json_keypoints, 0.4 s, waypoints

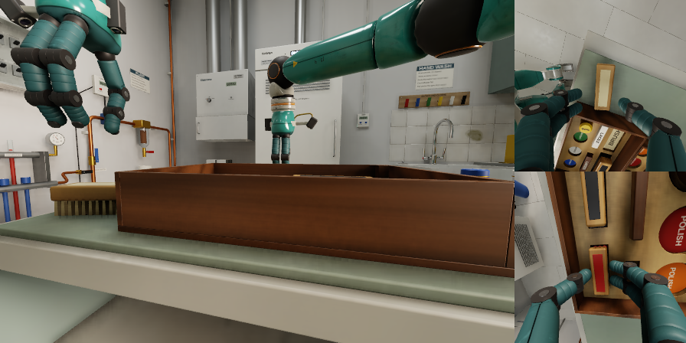R 686 -155 904, 13 -6 -99, -90 42 -14, 24, tips 0 -21 145, 12 21 146, -12 21 146. L 452 152 988, 0 0 -100, 100 -7 0, 52, tips 0 35 146, 12 -34 147, -12 -34 147. Base. Camera 183 -13 943, 99 -14 -9, -14 -99 0
{"right": {"points": [670.9, -147.5, 1022.8, 706.4, -164.2, 907.3, 666.6, -145.5, 900.9], "thumb": [0.0, -20.9, 145.3], "index": [11.5, 20.5, 146.3], "middle": [-11.5, 20.7, 146.0]}, "left": {"points": [452.9, 151.6, 1108.0, 488.1, 148.9, 987.9, 416.8, 154.1, 988.2], "thumb": [0.0, 34.9, 145.6], "index": [11.5, -33.8, 146.8], "middle": [-11.5, -33.7, 146.9]}, "base": [0.0, 0.0, 0.000]}

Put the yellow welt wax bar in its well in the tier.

{"right": {"points": [670.8, -147.2, 1026.8, 708.1, -164.8, 911.5, 664.7, -144.5, 904.6], "thumb": [0.0, -23.3, 145.3], "index": [11.5, 21.9, 146.3], "middle": [-11.5, 22.3, 146.0]}, "left": {"thumb": [0.0, 34.7, 145.5], "index": [11.5, -33.9, 146.7], "middle": [-11.5, -33.8, 146.8]}, "base": [0.0, 0.1, 0.000]}
